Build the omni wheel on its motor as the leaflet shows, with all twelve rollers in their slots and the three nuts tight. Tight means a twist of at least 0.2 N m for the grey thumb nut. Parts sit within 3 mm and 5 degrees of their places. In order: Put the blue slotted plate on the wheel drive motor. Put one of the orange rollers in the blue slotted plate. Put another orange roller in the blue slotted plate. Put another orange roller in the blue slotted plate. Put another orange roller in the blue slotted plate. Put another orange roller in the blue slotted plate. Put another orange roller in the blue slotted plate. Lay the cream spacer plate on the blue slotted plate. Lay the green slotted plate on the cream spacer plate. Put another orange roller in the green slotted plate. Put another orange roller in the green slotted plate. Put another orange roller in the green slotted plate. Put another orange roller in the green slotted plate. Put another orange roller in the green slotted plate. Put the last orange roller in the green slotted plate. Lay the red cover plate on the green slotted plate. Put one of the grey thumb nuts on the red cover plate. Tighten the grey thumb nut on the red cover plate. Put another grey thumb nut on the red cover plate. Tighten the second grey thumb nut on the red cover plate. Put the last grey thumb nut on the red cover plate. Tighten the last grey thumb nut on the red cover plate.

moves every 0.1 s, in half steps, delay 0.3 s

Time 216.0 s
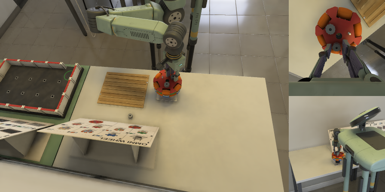C561 R510675370501600500437500577032e432625414

R500500500500378500500e500502500
R498498500500380500500e502492502
R500500500500378500500e500496502
R500500500500378500500e500500500
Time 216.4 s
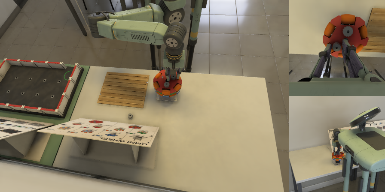C561 R510676370500600500400500503032e431630412

R500500500500380500500e500496502
R500498500500380500500e500506498
R500498500500378500500e500500500
R500500500500380500500e500506498
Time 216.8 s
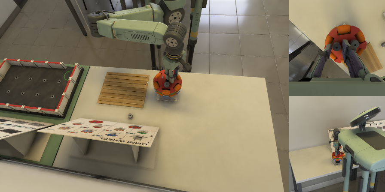C561 R510676370500600500433500426032e431629412

R500500500500380500500e500496502
R500502500500378500500e500498502
R500500500500378500500e500496502
R502500502500380500500e500504498
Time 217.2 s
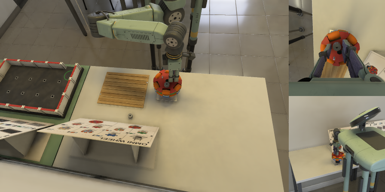C561 R510676370500600500513500401032e431629412

R502500500500380500500e501504496
R500500500500378500500e502498498
R498500500500378500500e500502500
R498500500500380500500e502494502
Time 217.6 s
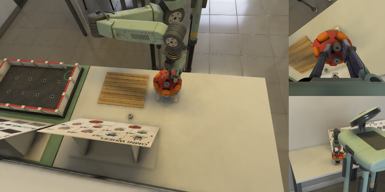C561 R510676370500600500584500445032e431629412

R500500498500382500500e501508494
R500500498500382502468
R502500500500418500500
R500500500500462500500
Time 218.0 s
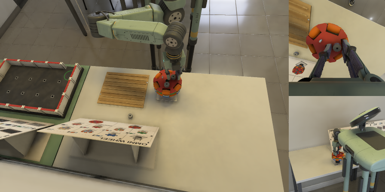C561 R510676370500600500596500528032e431629412

hold
hold
hold
R500500500500504500500
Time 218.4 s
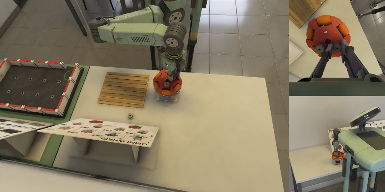C561 R510676370500600500572500569023e431634409

R500500502500540500500
R500500502500584500500
R500500502500614500500e503442525
R500500502500620500500
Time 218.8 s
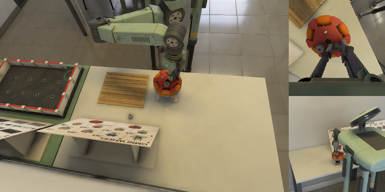C561 R510676370500600500574500567023e431634409

R500500502500622500500
R498500502500622500500
R498502502500624500500e507470514
R498502502500622500500e505486507
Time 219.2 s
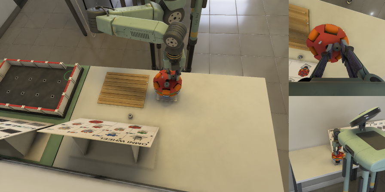C561 R510676370500600500600500496023e432625414

R500502500500622500500e502494502
R500502500500624500500e500498500
R500502500500622500500e500502498
R500502500500622500500e498504498
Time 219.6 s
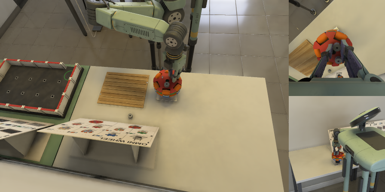C561 R510676370500600500562500421023e433618417

R500502500500620500500e498504498
R500502500500620500500e502496500
R500502500500622500500e500500500
R500502500500622500500e501494504
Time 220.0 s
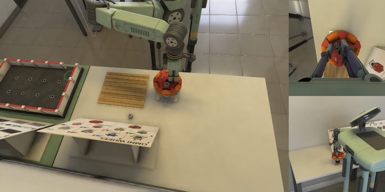C561 R510676370500600500479500402023e433617417

R498502502500618500500e500500502
R498502502500620500500e496510499
R498502502500622500500e497500503
R498502502500622500500e498502502
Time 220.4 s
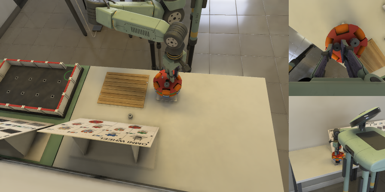C561 R510676370500600500413500452023e433617417

R498502502500622500500e499496504
R498502502500622500500e500500502
R497502503500618500500e496510499
R497502503500620500500e499498504
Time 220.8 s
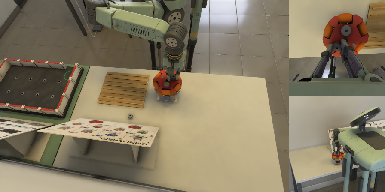C561 R510676370500600500407500536023e433617417

R497502503500622500500e502488509
R497502503500620500500e504484511
R497502503500584500500
R497502503500536500500
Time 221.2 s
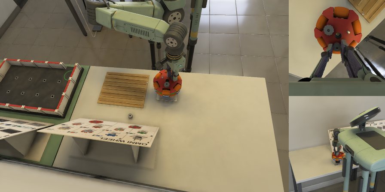C561 R510676370500600500465500594023e433617417

hold
hold
R500500500500500500500
hold
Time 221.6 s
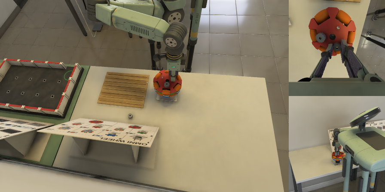C561 R510676370500600500513500599023e434614418

hold
hold
R500500500500500500515
R500500500500500500509
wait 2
R500500500500488500500
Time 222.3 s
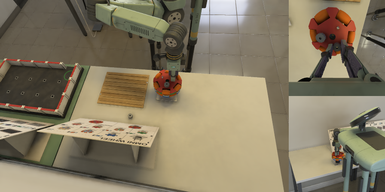C561 R510676370500600500513500599024e434614418

R500500502500448500500
R500500502500406500500
R500502500500386500500e489560473
R500502498500382502500
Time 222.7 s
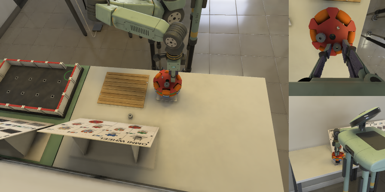C561 R510676370500600500510500599032e434614418

R500500500500382502500e496560471
R500498502500378500500e497536485
R498500500502378500500e500516492
R498500500500378500500e502492502
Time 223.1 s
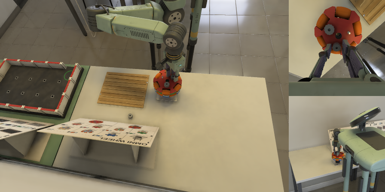C561 R510676370500600500441500581032e432625414

R500500500500382500500e500500500
R500500500500380500500e500496502
R500500500500382500500e500504498
R500500500500380500500e500500500
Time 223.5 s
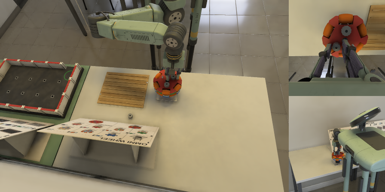C561 R510676370500600500400500509032e431629412

R502500502500378500500e500496502
R502500500500382500500e500498500
R500502500500380500500e499494504
R500502500500378500500e498508498
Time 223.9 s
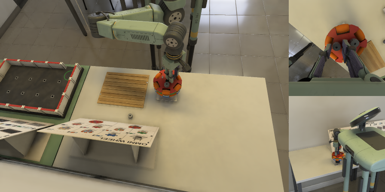C561 R510676370500600500428500430032e431630412

R500500502500380500500e500500500
R500500500500382500500e501508496
R500500500500382500500e502494502
R500500500500382500500e500506498
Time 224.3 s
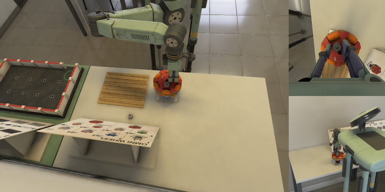C561 R510676370500600500506500400032e431629412

R498498500500380500500e500498502
R500500500500380500500e500500500
R500500500500380500500e500496502
R500502500500390500468e500498502
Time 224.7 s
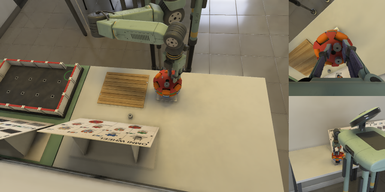C561 R510676370500600500578500438032e431630412

R498500500500430500500
R498500500500472500500
R500500500
hold
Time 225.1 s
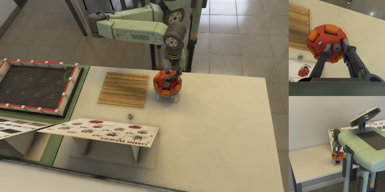C561 R510676370500600500599500515031e431630412

hold
hold
hold
R498500500500512502500
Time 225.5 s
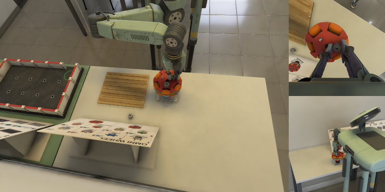C561 R510676370500600500596500527023e431630412

R498500500500552502500
R498500500500592502500e506448520
R498502500500612502500
R498502500500618502500
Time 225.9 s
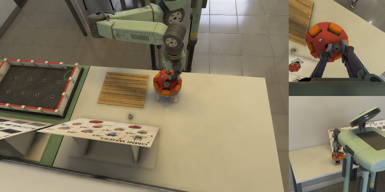C561 R510676370500600500597500525023e431630412

R498502500500620500500e506462518
R498502500500620500500e504478511
R498502500502616500500e500498500
R498502500502620500500e500500498
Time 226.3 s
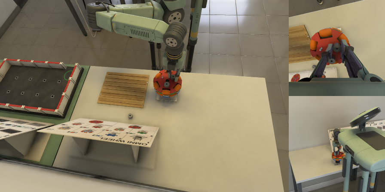C561 R510676370500600500590500456023e432619416

R498502502502620502500e498500500
R498502502502620502500e501502496
R495502503502620502500e500498500
R497502503502618500500e498504500
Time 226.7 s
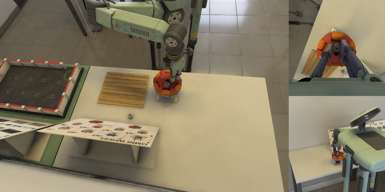C561 R511676370501600500529500404023e433617417

R497500503502620500500e500500500
R497500503502618500500e500500500
R499500504502616500500e500502498
R499500506502616500500e502498500
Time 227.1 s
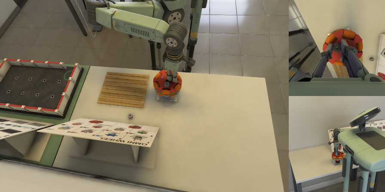C561 R511676370500600500448500415023e433617417

R499500506502620500500e500504498
R499500504502616500500e501490504
R499500504502606500500e498500500
R499500504502592500500e500496502
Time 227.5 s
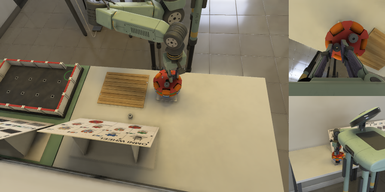C561 R510676369500600499402500480023e433617417

R499500504502578500500e498502500
R499500504500560500500e497514495
R500500502500534500500
hold
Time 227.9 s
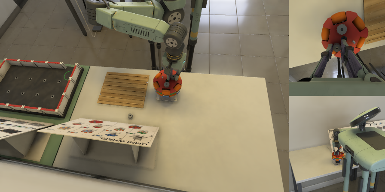C561 R510676369500600500414500551023e433617417

hold
R500500502502504500514
R500500502502504500509
hold
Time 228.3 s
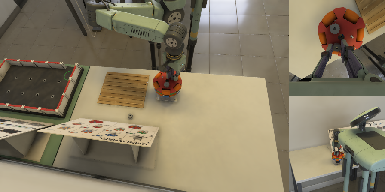C561 R510676370500600500430500571023e433619416

hold
R500498500
R500486500
R495470497
